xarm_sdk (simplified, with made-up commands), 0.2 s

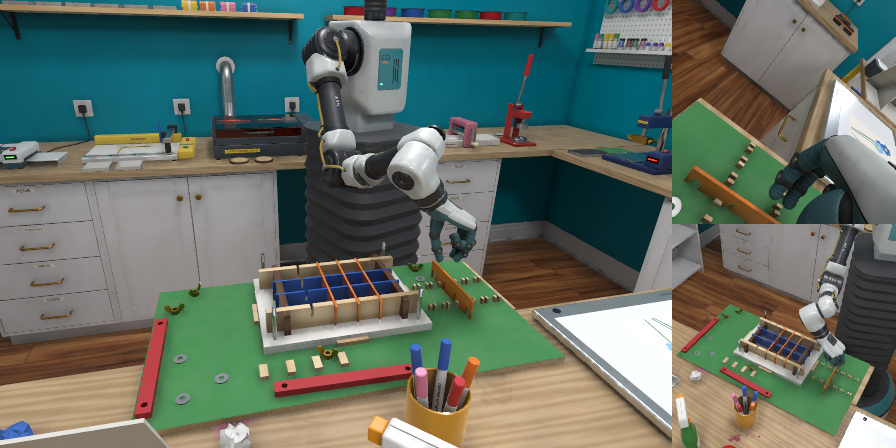R 522 -207 116, 1 0 -100, 34 94 0, 19, tips 15 30 125, 24 64 126, 6 64 125, -10 40 66, -21 39 59. Base. Camera 1051 -857 522, -76 52 -39, 56 83 2
arm.set_servo_cartesian([521.6, -206.6, 115.6, 179.8, 0.3, 160.3])
arm.set_gripper_position(166)
arm.move_thumb(14.6, 29.8, 124.8)
arm.move_index(23.7, 63.6, 125.6)
arm.move_middle(6.1, 63.6, 125.2)
arm.move_ring(-9.8, 39.9, 66.4)
arm.move_little(-21.2, 38.7, 59.4)
base.move(0.0, 0.0, 0.0)

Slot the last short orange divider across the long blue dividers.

arm.set_servo_cartesian([528.4, -193.1, 88.6, 179.9, 0.5, 159.7])
arm.move_thumb(14.6, 29.9, 124.8)
arm.move_index(23.7, 63.7, 125.5)
arm.move_middle(6.1, 64.4, 125.2)
arm.move_ring(-9.9, 39.8, 66.4)
arm.move_little(-21.0, 38.8, 59.5)
base.move(0.0, -0.1, 0.0)
